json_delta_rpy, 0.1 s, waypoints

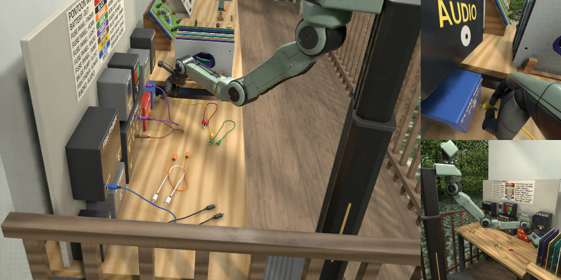R 734 -398 38, 40 22 -89, 16 -97 -17, 1, tips 23 41 129, 25 67 131, 8 54 77, -14 51 68. Base. Camera 80 1264 964, 20 -82 -54, -96 -28 6

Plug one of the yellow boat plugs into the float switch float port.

{"arm": {"position": {"x": 7.6, "y": 2.0, "z": -0.3}, "rotation": {"roll": -0.1, "pitch": 0.2, "yaw": 0.0}, "grip": 0.00, "thumb": {"thumb_x": 0.8, "thumb_y": 5.3, "thumb_z": -2.1}, "index": {"index_x": 0.8, "index_y": -4.5, "index_z": -2.1}, "middle": {"middle_x": 0.0, "middle_y": 0.0, "middle_z": 0.1}, "ring": {"ring_x": 0.0, "ring_y": 0.5, "ring_z": -0.6}}, "base": {"forward": 0.1, "left": 0.0, "turn_left": 0.0}}
